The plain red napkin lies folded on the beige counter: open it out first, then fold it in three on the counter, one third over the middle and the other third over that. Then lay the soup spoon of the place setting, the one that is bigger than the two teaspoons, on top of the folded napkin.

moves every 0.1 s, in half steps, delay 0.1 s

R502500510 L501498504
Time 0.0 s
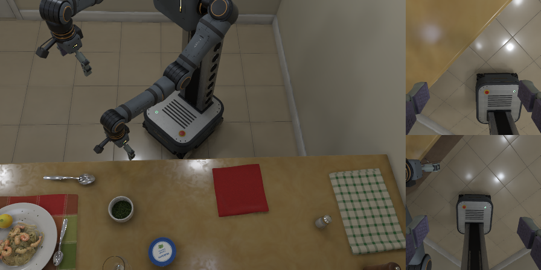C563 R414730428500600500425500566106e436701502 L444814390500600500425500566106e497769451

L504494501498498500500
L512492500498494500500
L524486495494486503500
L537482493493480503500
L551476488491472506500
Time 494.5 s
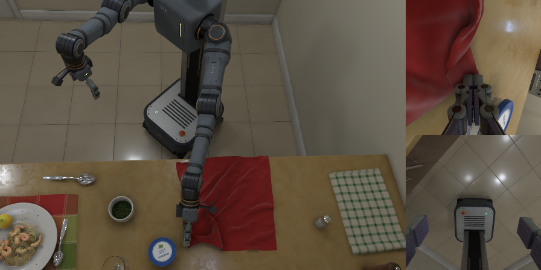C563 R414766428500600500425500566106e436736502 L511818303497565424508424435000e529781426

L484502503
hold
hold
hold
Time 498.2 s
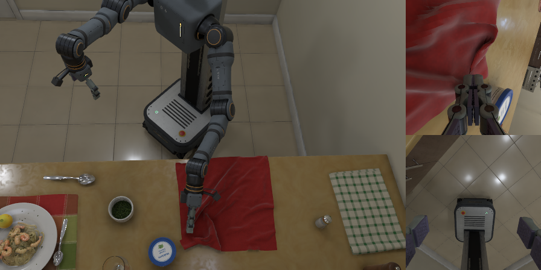C563 R414766428500600500425500566106e436736502 L514817314494560420509421440000e545800434

L503500463493500503500
L503498461493500503500
L505496460
L505496460494502501500
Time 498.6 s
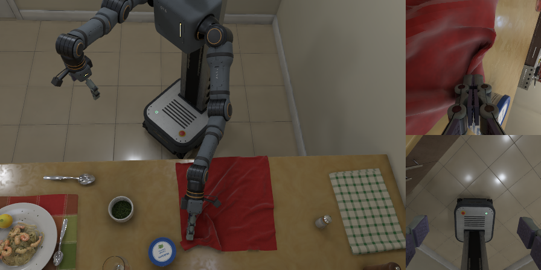C563 R414766428500600500425500566106e436736502 L515818307493556418511418443000e541798432

L503496461494500501500
L503496465494500499500
L502496469494500499500
L502494477494500499500
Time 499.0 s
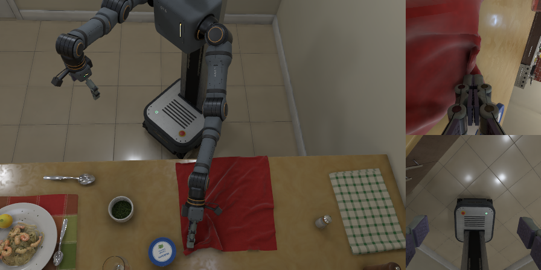C563 R414766428500600500425500566106e436736502 L515818301492554416511417445000e536790429

L499494486
L499494494
hold
hold
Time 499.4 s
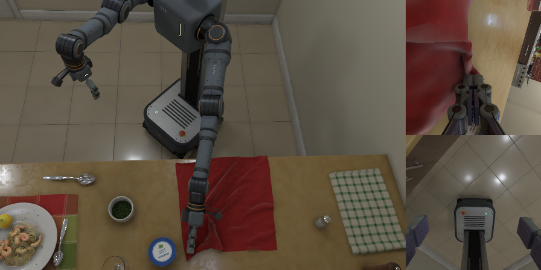C563 R414766428500600500425500566106e436736502 L515818296492552415511416447000e531782426

hold
hold
hold
hold
hold
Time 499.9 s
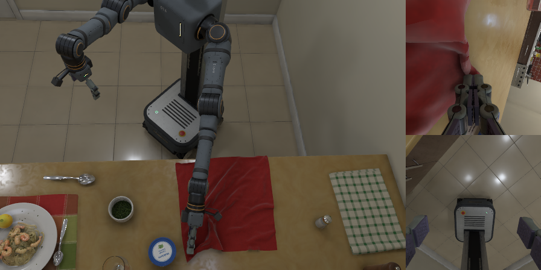C563 R414766428500600500425500566106e436736502 L515818296492552415511416448000e530779426

L500486512
L501474516
L506462521500498498500
L513456526501496496500
L532454528501494496500
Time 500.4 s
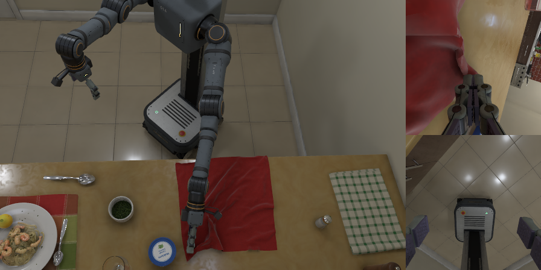C563 R414766428500600500425500566106e436736502 L515816297492552415511416448000e532784427

L551456533503492495500
L574464533503492495500
L590472534505490495500
L596482530503490495500
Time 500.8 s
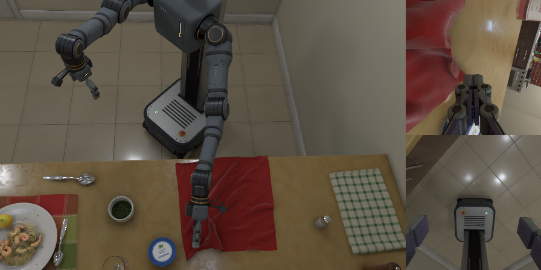C563 R414766428500600500425500566106e436736502 L521810301497553415511416447000e539790429

L595488528503490495500
L592494523501490496500
L591496519501488496500
L591498517501488496500
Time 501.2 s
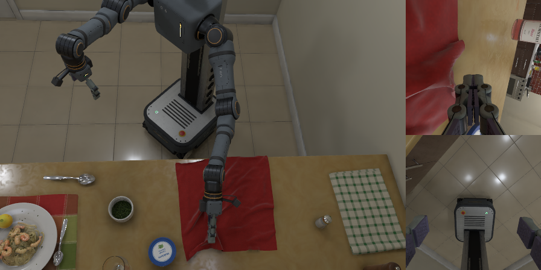C563 R414766428500600500425500566106e436736502 L535808305502554416512417446000e550793431

L592498515501488496500
L594498514501488496500
L594500512501488496500
L594500510501488496500
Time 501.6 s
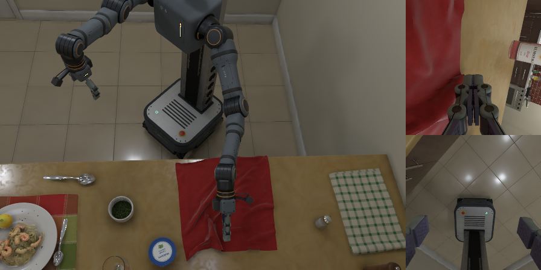C563 R414766428500600500425500566106e436736502 L549808306508555417513417446000e559792433

L594500510501488494500
L594500510501488494500
L594502510501488494500
L595504508499490496500
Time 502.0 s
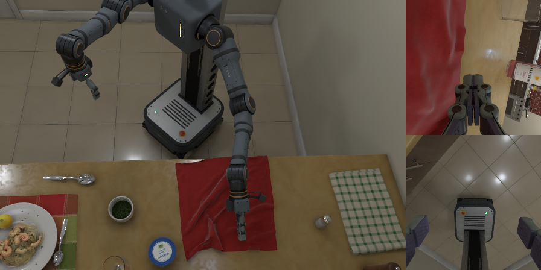C563 R414766428500600500425500566106e436736502 L563809307515555418514417447000e565790434

L595506508499490496500
L598514510500490498500
L595522508502492498500
L577528508502492498500
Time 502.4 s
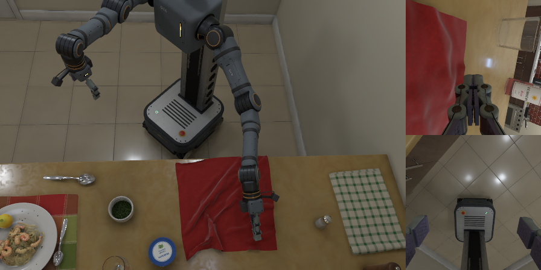C563 R414766428500600500425500566106e436736502 L577810308520555419515416447000e570788435

L556532507
L530530506
L514530508500498498500
hold
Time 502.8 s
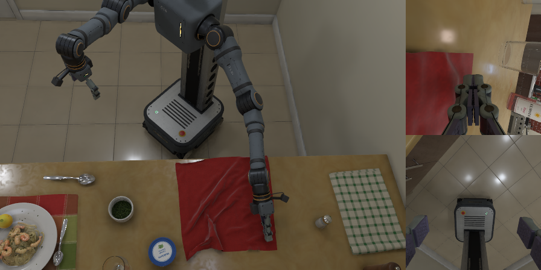C563 R414766428500600500425500566106e436736502 L587815308523555420516417447000e571787436

L501510506
hold
hold
hold
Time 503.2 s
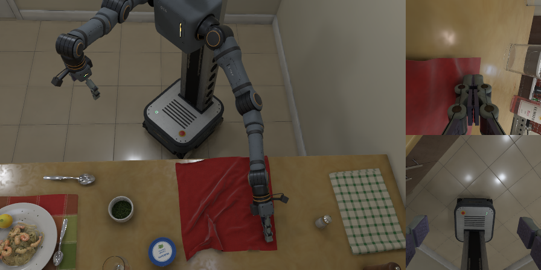C563 R414766428500600500425500566106e436736502 L588818308524555420516417447000e570787436

hold
hold
hold
L499496506
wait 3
L499498506
L499500506
hold
